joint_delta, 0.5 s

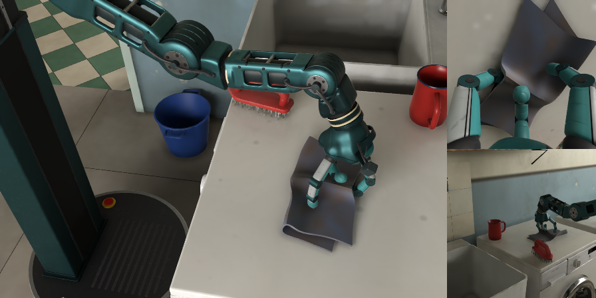R joints 11 58 40 -7 -64 170, 678 -160 16, -15 -21 -97, -99 8 13, 56, tips 0 -31 145, 49 28 152, 19 -11 99. Torso joints 615. Camera 672 -850 807, -20 68 -70, 97 22 -7

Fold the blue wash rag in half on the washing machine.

R516463573544491496499t500500500i500500500m500500500
